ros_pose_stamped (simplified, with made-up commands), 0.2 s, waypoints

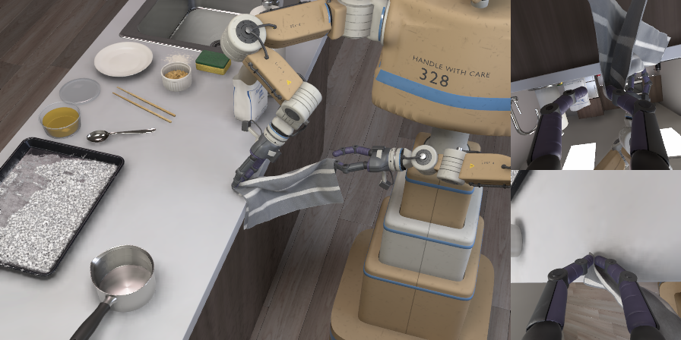R 333 -485 929, 40 -48 -78, -82 20 -54, 0, tips 0 -10 148, 0 5 148. L 177 -272 927, -1 -97 -26, 98 -6 17, 26, tips 0 21 146, 0 -21 147. Camera 1513 -12 2239, -66 -24 -71, -32 95 -2
right_pose: {position: {x: 0.3328, y: -0.4848, z: 0.9291}, orientation: {x: -0.540, y: 0.773, z: -0.332, w: 0.027}}
right_gripper: {position: 0.0000}
right_thumb: {thumb_x: 0.0000, thumb_y: -0.0105, thumb_z: 0.1482}
right_index: {index_x: 0.0000, index_y: 0.0045, index_z: 0.1482}
left_pose: {position: {x: 0.1768, y: -0.2721, z: 0.9268}, orientation: {x: 0.613, y: 0.505, z: -0.394, w: 0.463}}
left_gripper: {position: 0.0259}
left_thumb: {thumb_x: 0.0000, thumb_y: 0.0214, thumb_z: 0.1461}
left_index: {index_x: 0.0000, index_y: -0.0211, index_z: 0.1468}

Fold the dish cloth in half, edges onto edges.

right_pose: {position: {x: 0.3329, y: -0.4847, z: 0.9291}, orientation: {x: -0.540, y: 0.773, z: -0.332, w: 0.027}}
right_thumb: {thumb_x: 0.0000, thumb_y: 0.0114, thumb_z: 0.1373}
right_index: {index_x: 0.0000, index_y: -0.0226, index_z: 0.1330}
left_pose: {position: {x: 0.1768, y: -0.2488, z: 0.9264}, orientation: {x: 0.613, y: 0.505, z: -0.395, w: 0.463}}
left_gripper: {position: 0.0262}
left_thumb: {thumb_x: 0.0000, thumb_y: 0.0218, thumb_z: 0.1465}
left_index: {index_x: 0.0000, index_y: -0.0210, index_z: 0.1469}
